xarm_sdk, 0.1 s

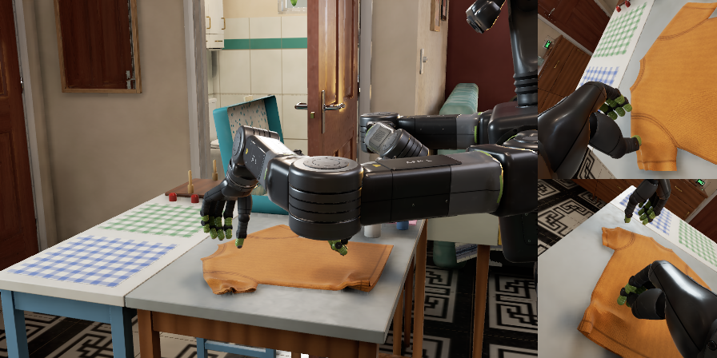R 382 71 66, -1 18 -98, 100 6 0, 0, tips 15 64 113, 22 46 122, 4 51 123, -12 51 122, -28 53 110. L 591 136 90, 6 5 -100, -78 63 -1, 42, tips 15 -18 124, 21 -76 125, 4 -75 125, -12 -76 121, -27 -78 110. Base. Camera 97 1165 460, 37 -91 -22, -93 -37 -2
right.set_servo_cartesian([382.2, 71.5, 65.6, 179.9, -10.6, 93.6])
right.set_gripper_position(0)
right.move_thumb(14.9, 63.7, 113.4)
right.move_index(22.3, 45.5, 121.6)
right.move_middle(4.1, 51.5, 123.4)
right.move_ring(-12.1, 51.3, 121.8)
right.move_little(-28.1, 53.2, 109.6)
left.set_servo_cartesian([591.5, 135.6, 90.4, -179.2, 4.2, -128.7])
left.set_gripper_position(374)
left.move_thumb(14.8, -18.4, 124.2)
left.move_index(20.8, -75.7, 125.3)
left.move_middle(3.9, -75.5, 125.3)
left.move_ring(-12.3, -75.9, 121.5)
left.move_little(-27.5, -78.0, 109.7)
base.move(0.0, 0.0, 0.0)

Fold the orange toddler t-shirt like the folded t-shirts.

right.set_servo_cartesian([382.1, 71.6, 65.9, 179.9, -10.6, 93.6])
right.move_thumb(19.4, 74.2, 106.4)
right.move_index(19.4, 35.3, 115.9)
right.move_middle(4.9, 43.8, 119.5)
right.move_little(-28.0, 53.3, 109.6)
left.set_servo_cartesian([591.6, 143.6, 82.6, -179.1, 3.1, -136.4])
left.set_gripper_position(456)
left.move_thumb(14.8, -14.1, 124.1)
left.move_index(20.8, -79.9, 125.2)
left.move_middle(3.9, -79.7, 125.3)
left.move_ring(-12.3, -80.1, 121.5)
left.move_little(-27.5, -82.1, 109.2)
base.move(0.0, -0.1, 0.0)
